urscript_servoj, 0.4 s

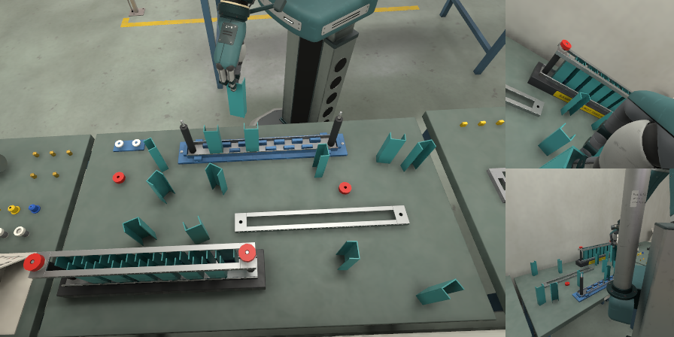R joints -32 7 131 5 -2, 439 258 286, 1 -2 -100, 83 56 0, 0, tips 15 41 125, 16 54 126, 7 45 64. Torso joints 736. Base. Camera 676 716 773, -26 -43 -86, -82 57 -4
servoj([-0.5672, 0.1218, 2.2847, 0.0864, -0.0332])
rq_move(255)
set_thumb([0.015, 0.041, 0.125])
set_index([0.016, 0.054, 0.126])
set_middle([0.007, 0.045, 0.064])
set_torso([0.736])
set_base([0.000, 0.000, 0.0000])

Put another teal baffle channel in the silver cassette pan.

servoj([-0.7979, 0.1205, 2.3512, 0.0237, -0.0209])
set_thumb([0.017, 0.050, 0.122])
set_index([0.017, 0.045, 0.123])
set_base([0.000, 0.000, -0.0004])
